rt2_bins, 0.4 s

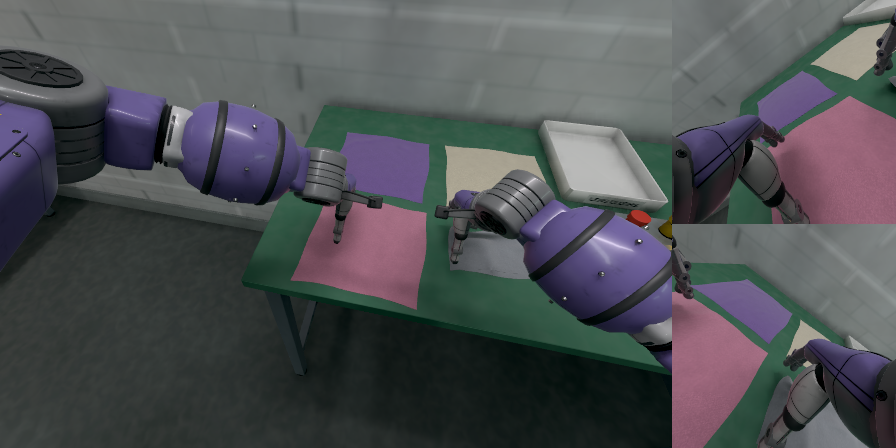R 559 -137 58, 0 0 -100, 100 -1 0, 96, tips 15 -12 123, 24 106 124, 7 107 125, -10 40 67. L 559 91 58, 0 0 -100, -100 0 0, 96, tips 15 12 123, 24 -106 124, 6 -107 125, -10 -40 66. Base. Head 12 50. Camera 140 18 540, 63 13 -77, 21 -98 0

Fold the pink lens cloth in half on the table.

0 128 128 128 128 128 128 0 128 128 128 128 128 128 128 128 128 128 128 128 128 128 128 128 128 128 0 128 128 128 128 128 128 128 128 128 128 128 128 128 150 128 128 128
